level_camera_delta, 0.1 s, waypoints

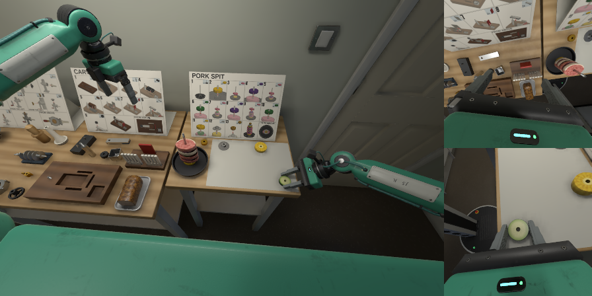R 259 606 308, -71 70 5, 7 0 100, 45. L -358 339 500, 0 100 0, 91 0 -40, 110. Base. Head 5 52. Camera 622, 0 79 62, 100 0 0

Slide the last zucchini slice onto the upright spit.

R498479500501501500495 L500500500500499500500 B500500500
